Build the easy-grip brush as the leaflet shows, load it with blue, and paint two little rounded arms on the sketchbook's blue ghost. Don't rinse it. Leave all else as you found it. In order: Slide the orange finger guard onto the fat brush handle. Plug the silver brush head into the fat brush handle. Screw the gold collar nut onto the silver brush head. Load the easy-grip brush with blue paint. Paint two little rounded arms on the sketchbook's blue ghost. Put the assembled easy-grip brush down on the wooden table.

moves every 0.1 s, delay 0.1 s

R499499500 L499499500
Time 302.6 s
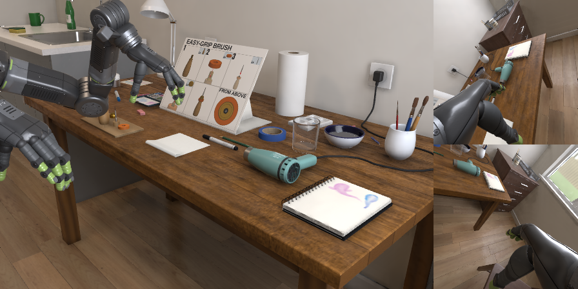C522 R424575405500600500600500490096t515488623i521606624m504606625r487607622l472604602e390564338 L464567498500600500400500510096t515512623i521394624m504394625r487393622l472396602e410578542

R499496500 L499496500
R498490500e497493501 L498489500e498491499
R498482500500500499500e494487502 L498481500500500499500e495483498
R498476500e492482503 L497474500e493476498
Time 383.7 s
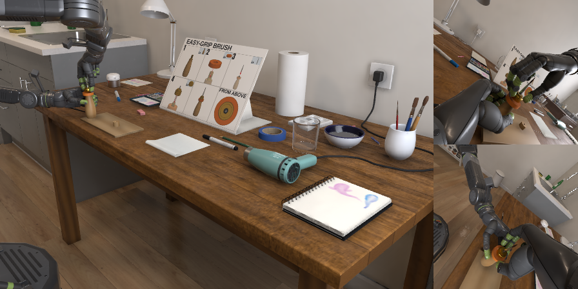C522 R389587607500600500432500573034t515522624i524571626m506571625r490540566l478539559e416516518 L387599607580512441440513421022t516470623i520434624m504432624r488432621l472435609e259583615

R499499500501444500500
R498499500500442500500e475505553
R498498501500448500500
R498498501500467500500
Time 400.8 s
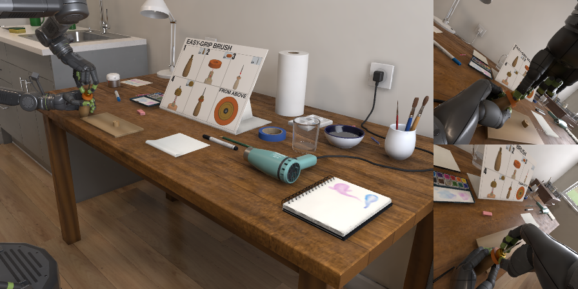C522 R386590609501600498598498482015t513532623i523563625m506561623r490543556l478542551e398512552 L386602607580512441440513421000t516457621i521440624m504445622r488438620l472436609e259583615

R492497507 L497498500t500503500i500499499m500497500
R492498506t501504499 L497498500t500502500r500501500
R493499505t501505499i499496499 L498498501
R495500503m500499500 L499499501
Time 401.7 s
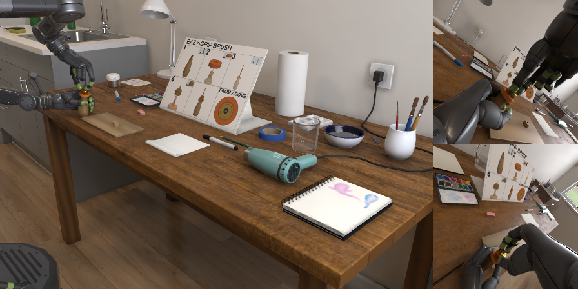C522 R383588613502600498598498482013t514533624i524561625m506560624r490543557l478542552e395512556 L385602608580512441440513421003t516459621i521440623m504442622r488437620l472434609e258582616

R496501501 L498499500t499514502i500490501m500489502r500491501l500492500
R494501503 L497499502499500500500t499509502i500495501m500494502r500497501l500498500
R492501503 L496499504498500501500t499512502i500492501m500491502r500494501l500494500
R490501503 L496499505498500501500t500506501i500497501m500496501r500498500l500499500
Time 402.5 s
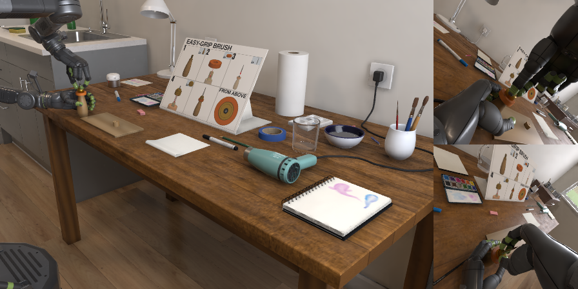C522 R378588616501600498598498482011t514534624i524560625m506559623r490543557l478542552e392514559 L383602612580510441440507420041t515481624i521425626m504425625r488424622l472422609e256581619

Rt500504499 L493499510496499501500t500502500i500499500m500499500r500499500l500498500
R499502499m500500501r500499500 L492498509497499501500m500499500r500500499
Rt500503499r500499501l501499501 L491498507t500502500i500498500m500498500r500498500
Rt500502499 L493498504t500499500i500501500m500501500r500501500l500501500
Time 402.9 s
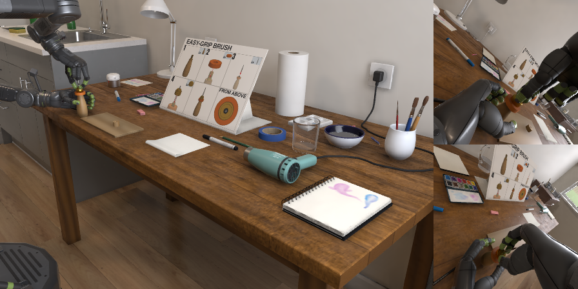C522 R377588617502600498598498482010t515534624i524560625m506559623r490543557l478542552e391514560 L380601616580507441441501419051t515486624i521420625m504420625r487420621l473418609e253579622

Ri500499500r500500502l501499501 L495499502t500499500m500501500r500501500l500501500
Rl500500501 L497499501
Rt500504499i499498499
Rt500505499m500499500r500500499
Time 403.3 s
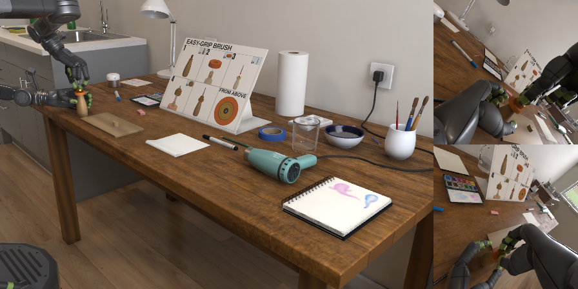C522 R377588617502600498598498482011t515534624i524560625m506559624r490542559l478540553e391514560 L377601618580508441441500419050t515486624i521421625m504420625r488420621l473418609e251578624

Rl501500499
hold
Rt500503499i500498500l500500499 Lt500498500i500502500m500502500r500502500l500502500
R499501499t500501500i500499500m500499500l499500500 L500499499t500496500m500501500
R499500499500498500500t500499500i500501500m500501500l500500501 L499498499t500498500i500502500m500502500
R499499499t500499500i500502500r500500501l500500501 Lt500498500m500501500r500502500l500503500
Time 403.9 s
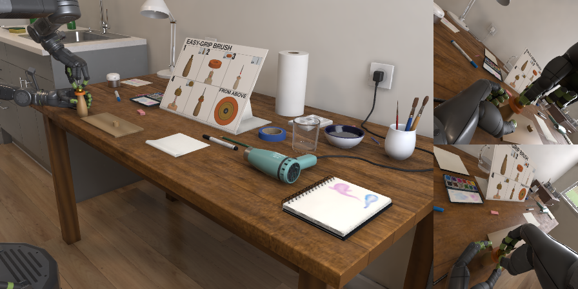C522 R377588617502600498598498482011t514534624i524560625m506559624r490542558l478540553e391514560 L377601618580507441441500419046t515484624i521422625m504422625r488422621l473420609e251578624

R499495499t500501500i500500499m500500501 Lt500495500i500504500m500502500r500506500l500506500
R500476499t500499500i500500499m500501500 L500499499t500496500i500505500m500505500r500504500l500504500
R501456499t500497500i500502500m500503500 Lt500496500i500505500m500505500r500505500l500504500
R503447496501501501500t500490500i500509501m500509500r500500502l501500502 L500499499t500497500i500505500m500505500r500504500l500505500
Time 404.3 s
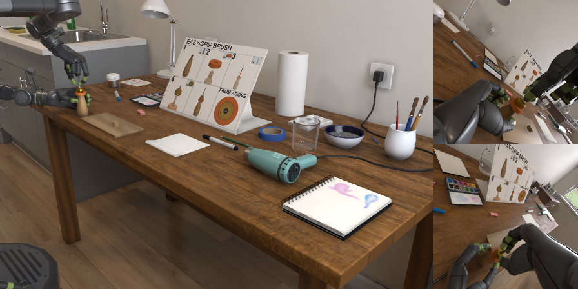C522 R377582617502600498599498483012t514533624i523561624m506560624r490542559l478540554e391512559 L377601618580507441441500419038t515480624i521427625m504426625r488427621l473425609e250578624

R507452490t501496500i500504501m500505501l501499504e508464490 Lt500497500i500505500m500505500r500504500
R519469477500501500500t501493500i500507500m500508501e516468480 Lt500496500i500505500m500505500r500504500l500505500
R529485464t501497500i500503500m500504501r500500502l501499503e526480468 Lt500496500i500505500m500505500r500504500l500505500
R534494457t500492501i500508501m500508501l500500502e532488460 Lt500496500i500506500m500505500r500504500l500505500
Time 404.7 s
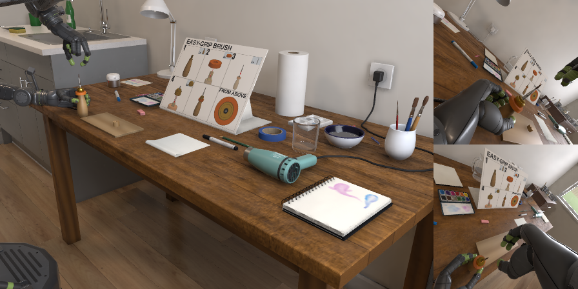C522 R382566611502600498598498482029t515525624i524569625m506569625r490542561l479539557e396498554 L377601618580507441441500419029t515476624i521433626m504432625r488432621l473431609e251578624

R534495456t500497500i500503500m500503500r500500502e525480459 Lt500501500i500506500m500505500r500499500l500505500
R533494456500501500500t500493500i500507500m500507500r500500502l500500501e522480457 Li500506500m500499500r500499500l500505500
R532494457t500498500i500501500m500501500e521486454 Lt500495499i500501499m500501499r500501500l500504500
R533495457t500493500i500506500m500506500r500499501e520492451 Lt501488498i500501499m500501499r500501500
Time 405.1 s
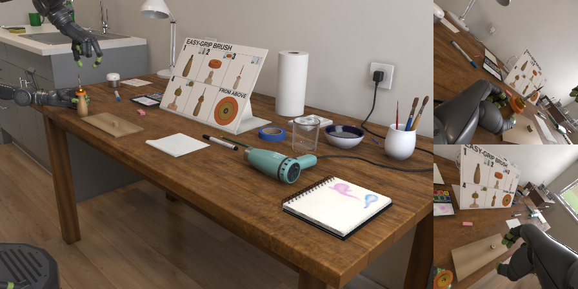C522 R396564593501600499598499481042t515519624i524576625m506576625r490542564l478539559e407491536 L377601618580507441441500419027t515478625i521439626m504434626r488432621l473437609e251577624

R534494458t500497500i500502500m500502500r500499501 Lt501485497i500503498m500503499
R533496459500501501500t500495500i500504500m500504500 Lt501488498i500505499r500501500
R533495457t500498500r500499501 Lt500490498i500506498m500504499r500502499l500501500
R533494458t500497500i500503500m500503500e507498445
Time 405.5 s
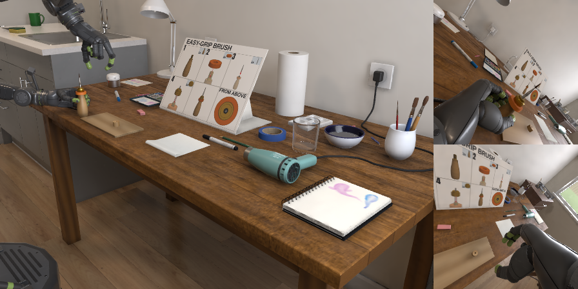C522 R412562573500600499598500480052t515514624i524580625m506580625r490541565l478539559e415490509 L377601618580508441441500419024t516474624i521437626m504434625r487433622l473439609e251578624

R533493459
R533493459t500498500i500502500m500502500 Lr500501500
R532494459t500498500i500502500m500502500
R532494458500501500500e493507447
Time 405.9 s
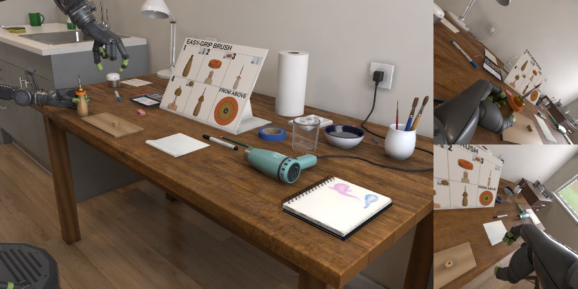C522 R424560558500600499598500481056t515512624i524582625m506582625r490540566l479539559e416490491 L377601618580508441441500419024t516475624i521438625m504434625r487433621l473439609e251577624

R532494458t500498500i500502500e490510448
R532494457i500501500m500501500e487513450
R531494457i500501500e484513451
R524494466
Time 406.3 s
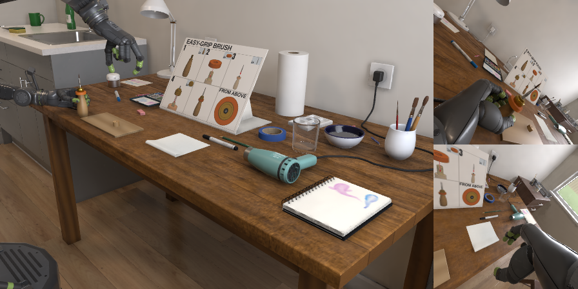C522 R437557540500600500598500480059t515510624i524584625m506584625r490540566l479539559e412494469 L377601618580508441441500419024t516475624i521438625m504434625r487433621l473439609e251577624

R517495476
R509496488
R503498497500501500500
R500499501
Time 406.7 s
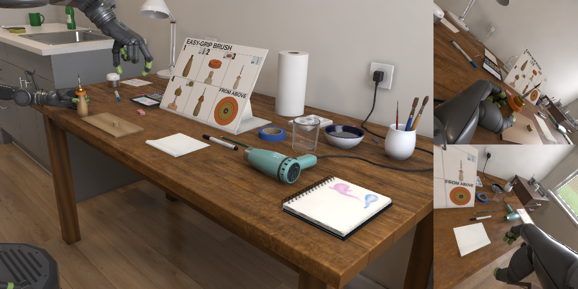C522 R444556531500600500598500480060t515510624i524584625m506584625r490540566l479539559e407499458 L377601617580508441441500419024t516475624i521438625m504434625r487433621l473439609e250578624

hold
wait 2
R499499501
R498499502 L499500501
hold
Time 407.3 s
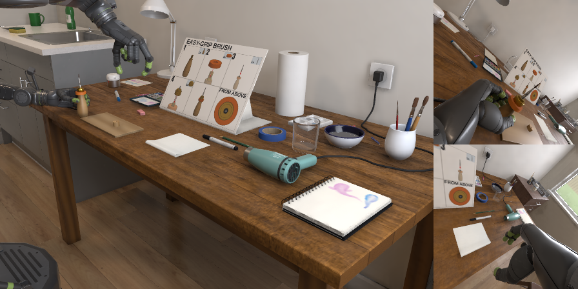C522 R444556531500600500598500479060t515510624i524584625m506584625r490540566l479539559e407499458 L377601618580508441441500419024t516475624i521438625m504434625r487433621l473439609e250578624

Lt499490498i499505499l500501500
hold
hold
L499498501t499486496i500507498m500505498r501502500
L499495501
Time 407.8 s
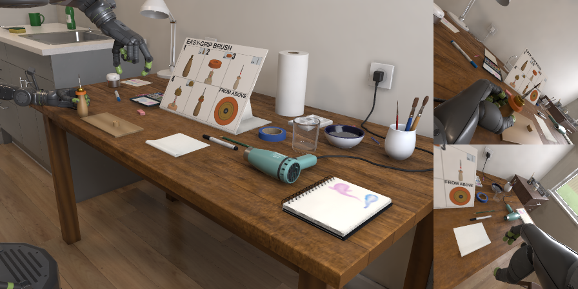C522 R444556531500600500598500479060t515510624i524584625m506584625r490540566l479539559e407498458 L377601618580508441441500419024t516475625i521437625m504434625r487433621l473440609e250578624

L500490501
L500485500502501500500m501505498r500503499
L503482500511504505500
L506481501522506510500
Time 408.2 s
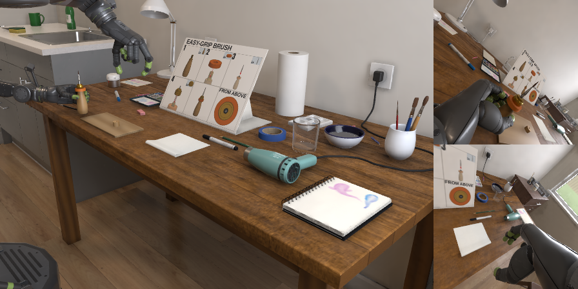C522 R444556531500600500598500479060t515510624i524584625m506584625r490540566l479539559e407498458 L377597617580510440440502420023t515474624i521438625m504435625r488434621l473440609e250578624

L508480502527507511500
L508481502528507511500e510487516
L508479502529506511500e513485518
L508478500530506510500
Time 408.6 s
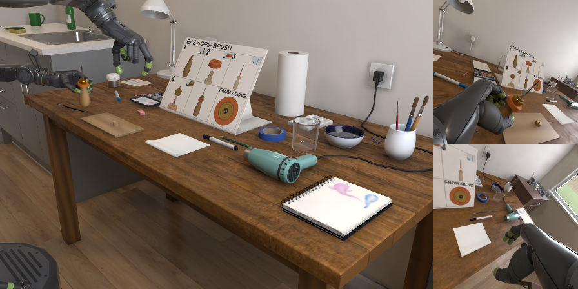C522 R444556531500600500598500479060t515510624i524584625m506584625r490540566l479539559e407498458 L381590618569545444431521431023t515474624i521438625m504435625r488434621l473440609e252574629

L509478499530506510500
L511477498530506510500
L511474497529506509500
L510472495529505509500
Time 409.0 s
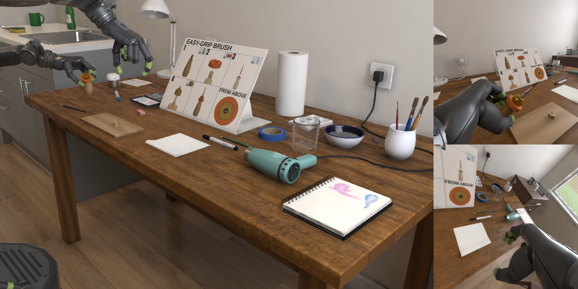C522 R444556531500600500598500479060t515510624i524584625m506584625r490540566l479539559e407498458 L385582618557575465421536450023t515474624i521438625m504435625r488434621l473440609e260568636

L509470494530504508500
L509468494531504508500
L507467494530503508500
L504467494530502508500e538474510
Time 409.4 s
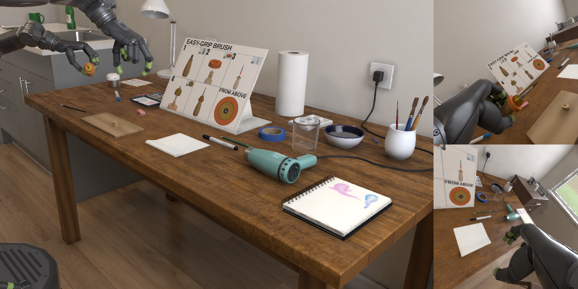C522 R444556531500600500598500479060t515510624i524584625m506584625r490540566l479539559e407498458 L389570617546589499414544473023t515474624i521438625m504435625r488434621l473440609e274560642

L501469495530502509500e536472508
L500471495529502509500t501486497r500502500e535472505
L500478495523502508500e529477501
R499499500 L500486496517501506500e521484500
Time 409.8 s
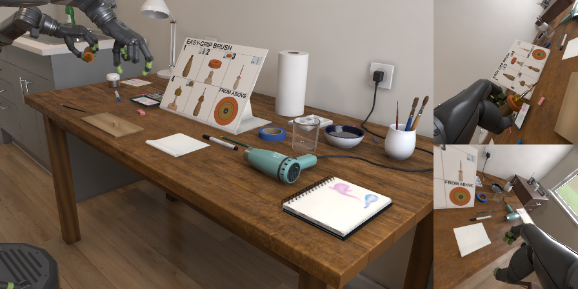C522 R444556531500600500598500479060t515510624i524584625m506584625r490540566l479539559e407498458 L389558616535586538408539495023t516474624i521438625m504435625r488434622l473440609e291548645

L499492498510501503500
hold
L498499501500500500500
hold
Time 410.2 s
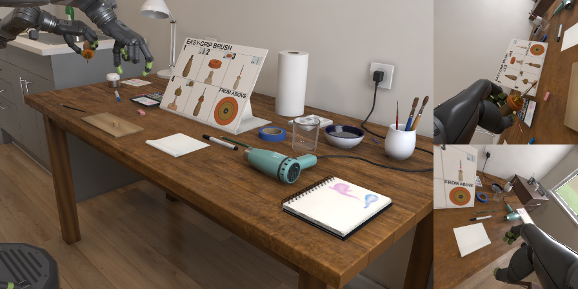C522 R444556531500600500598500479060t515510624i524584625m506584625r490540566l479539559e407498458 L389556616533583545407537499023t516474624i521438625m504435625r488434622l473440609e294545645

L499499500
hold
B501499499
B504495497
B508490494
